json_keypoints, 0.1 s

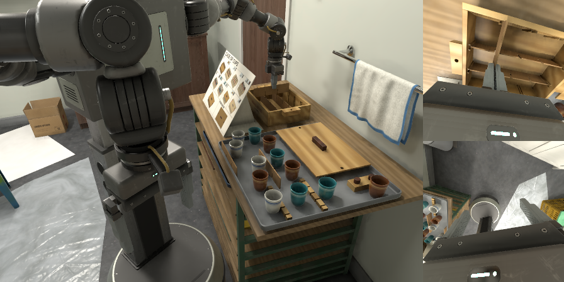R 543 -275 359, 0 0 -100, 0 -100 0, 110. L 36 795 109, 0 0 -100, 85 -52 0, 2. Base. Camera 863 -449 718, -62 58 -53, 71 70 -7
{"right": {"points": [543.5, -275.4, 478.6, 543.4, -210.4, 358.6, 543.4, -340.4, 358.6]}, "left": {"points": [36.4, 794.9, 229.4, 45.5, 789.2, 109.3, 26.8, 800.6, 109.4]}, "base": [0.0, 0.0, 0.000]}

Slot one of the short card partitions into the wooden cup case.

{"right": {"points": [543.6, -275.3, 478.5, 543.6, -210.3, 358.5, 543.6, -340.3, 358.5]}, "left": {"points": [36.4, 795.0, 223.2, 44.5, 789.8, 103.2, 27.5, 800.2, 103.2]}}
